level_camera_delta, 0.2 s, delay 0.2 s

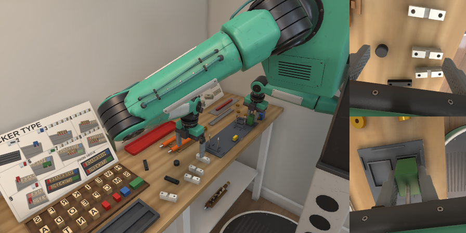R 384 640 1090, -3 98 19, 74 15 -66, 29. L 36 602 791, 0 100 1, 74 0 -67, 110. Base. Camera 694, -2 49 87, 100 5 0

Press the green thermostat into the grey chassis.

R500503501487500498490 B500500500
